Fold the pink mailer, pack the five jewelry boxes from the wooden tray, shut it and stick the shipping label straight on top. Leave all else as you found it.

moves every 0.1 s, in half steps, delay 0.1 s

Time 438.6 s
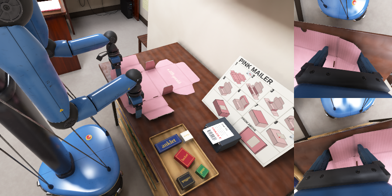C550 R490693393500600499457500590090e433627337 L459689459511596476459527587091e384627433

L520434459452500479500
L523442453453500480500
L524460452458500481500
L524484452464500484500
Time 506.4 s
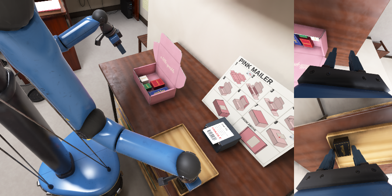C550 R546688304521597511454500589054e459623327 L468657476538591518457500590040e378626429

R491500516
R495500512
R499504504
R500514500
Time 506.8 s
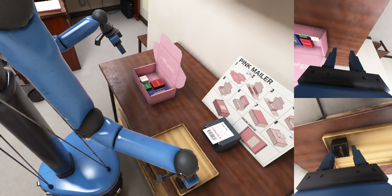C550 R545688307522597511454500589054e458623328 L468657476538591518457500590040e378626429

R501518499500500500485
R500512497
hold
hold
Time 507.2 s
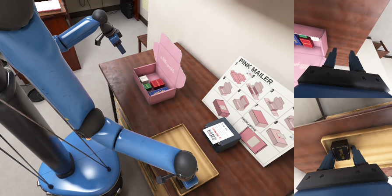C550 R545691306522597511454500589045e458623328 L468657476538591518457500590040e378626429

R500492500
R501458501
R499424507500500500494
R494418534499500501500
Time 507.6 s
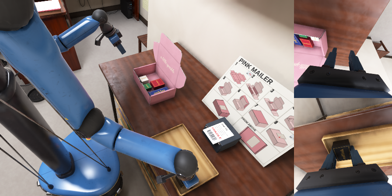C550 R545685307522597511454500589044e457623328 L468657476538591518457500590040e378626429

R488428567500500503500
R485454599499500504500
R482480620500502506500
R479490629
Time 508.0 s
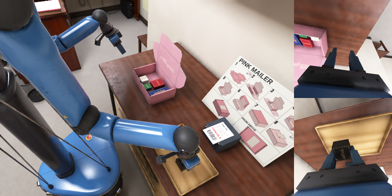C550 R542672323520598510454500589044e452625334 L468657476538591519457499590040e378626429

R479492629500500503500
R481490627500500503500
R482490629500502503500
R481490630
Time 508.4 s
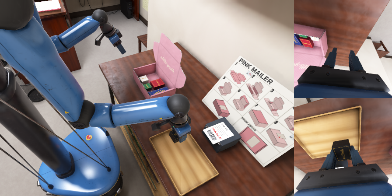C550 R538670351518598509455500589044e449626339 L468657476538591519457499590040e378626429

R481488630
R481488630500500500500
R479490632
R479490632
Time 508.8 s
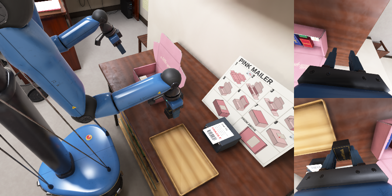C550 R534668380518598508456501590044e452625345 L468657476538591519457499590040e378626429

R481490633500502500500
R477492632
R474494632503500500500
R469498631504500498500
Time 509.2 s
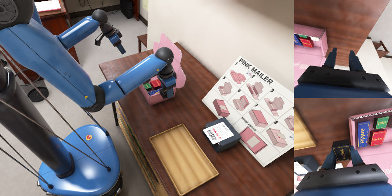C550 R529666408518598507457501590044e457622357 L468657476538591519457499590040e378626429

R465500630503500497500
R464502628503500497500
R465500627504500496500
R467502618
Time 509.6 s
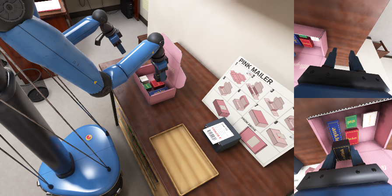C550 R522667436520598508457501590044e460616371 L468657476538591519457499590040e378626429

R472502604
R480500571504500498500
R490500539
R495500514
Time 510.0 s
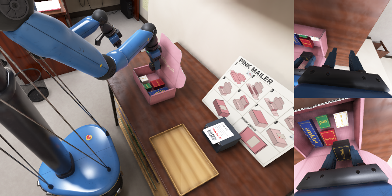C550 R517667455522597510458500591044e461610382 L468657476538591518457500590040e378626430

hold
hold
hold
R500540500
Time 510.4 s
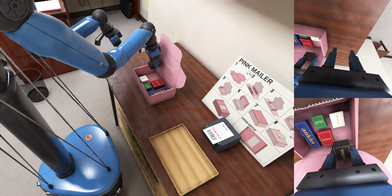C550 R517667456522597511457500591044e461610382 L468657476538591518457500590040e378626429

R501582499499498499500
R501594499
R499586499500500500500
R497562500
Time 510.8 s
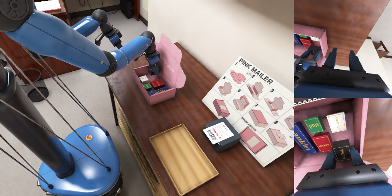C550 R517683456522597510457501590044e463607385 L468657476538591518457500590040e378626429

R500536500500500500514
R500514500500500500506
hold
R499500499
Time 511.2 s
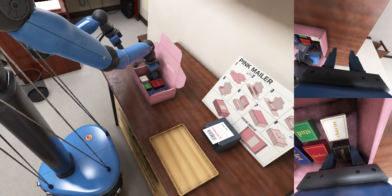C550 R517690457522597510457501590051e464606387 L468657476538591518457500590040e378626429

hold
hold
hold
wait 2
R500456500 L524482500476482500500
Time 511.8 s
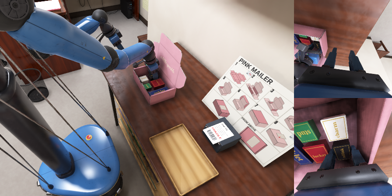C550 R517691456522597510457500590050e464606387 L468657476538591518457500590040e378626429

R499412499500500500485 L547466501450464499500
R499402480500490503500 L561458503442456499500
R500412452499476510500 L565458505439454502500
R499434416501460517500 L567454503437454505500
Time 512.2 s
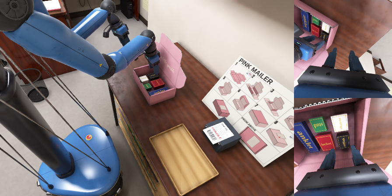C550 R516671452518598512449499586039e461613378 L480649476536593492432533566040e397626441

R499456384503444521500 L567454500437454508500
R502466368507434519500 L565454499437454514500
R506466369514428518500 L565452499437456516500
R530456385522424511500 L565452502437458519500
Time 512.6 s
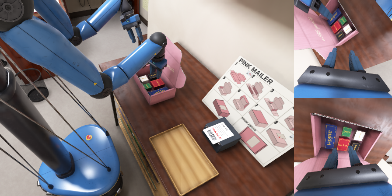C550 R517662425496598522417485553035e460620360 L495639476536585461413546518040e415620455

R558440404531424504500 L567454503436460524500
R576430420535424496500 L570454503437464529500
R586428427539426489500 L570454503437466532500
R583430434541434478500 L567456503442470532500
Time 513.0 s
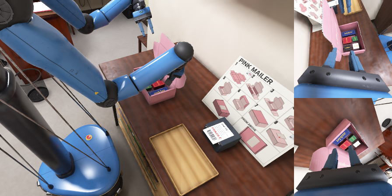C550 R532648406481590540402481494035e472617353 L510629477534566433406523474040e429609468

R572436441541446469500 L558460504448474529500
R548454457531464474500 L540468500463482521500
R524472476517480483500 L521482500479490511500
R509488490507490493500 L507492501490494505500
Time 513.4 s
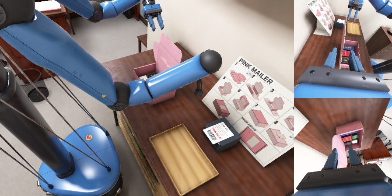C550 R543638397482582555407504464035e479614347 L520622477534550421409497459040e437600474

hold
hold
hold
R500498500 L505520470501500499500
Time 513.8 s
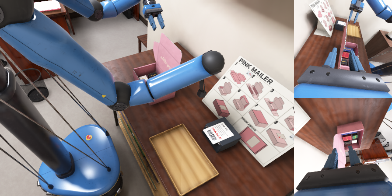C550 R543637396482582555407505462035e480613347 L520622477535549420410496457040e437600474

L512538444503500497500
L518540438
L521530449500500500460
L512518471
